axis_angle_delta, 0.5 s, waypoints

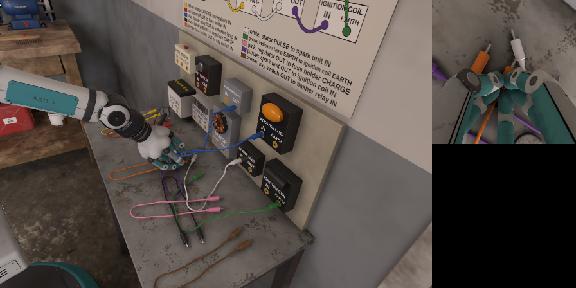R 602 -196 18, 57 -21 -79, -57 -80 -20, 10, tips 0 -13 147, 11 -4 147, 8 10 147, -5 11 147, -11 -6 147. Base. Camera 216 -711 553, 59 55 -59, 71 -70 5

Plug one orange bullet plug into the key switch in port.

position: 0.0 0.0 -0.2; rotation: 0.03 0.05 1.00 0.5; gripper: 0.6; thumb: 0.0 0.1 0.0; index: -0.1 0.0 0.0; middle: -0.2 -0.1 0.0; ring: -0.4 -0.5 0.0; little: 0.0 0.6 0.0
base: 0.0 0.0 0.0
